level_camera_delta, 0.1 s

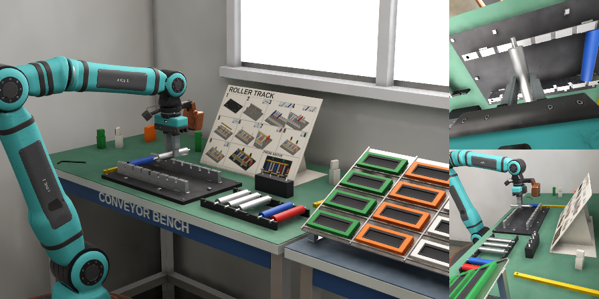R -172 583 2192, 1 100 -1, -72 1 70, 24. Base. Camera 1508, 0 25 97, 100 1 0

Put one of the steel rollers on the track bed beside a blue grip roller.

R453503555501500501476 B500500500
